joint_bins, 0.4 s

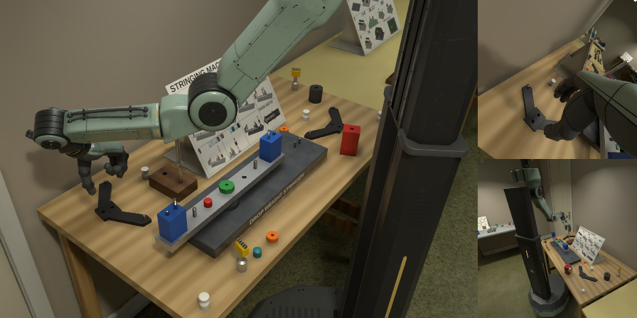R joints -8 32 56 -31 -108 121, 622 -35 123, 1 0 -100, -46 -89 0, 68, tips 20 12 148, 31 99 150, 8 100 150, -13 48 79. Torso joints 775. Base. Camera 209 894 895, 6 -80 -59, -100 -7 1

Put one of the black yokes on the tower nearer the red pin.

135 153 78 146 132 174 150 128 128 128 128 128 128 128 128 128 128 128 128 128 128 128 128
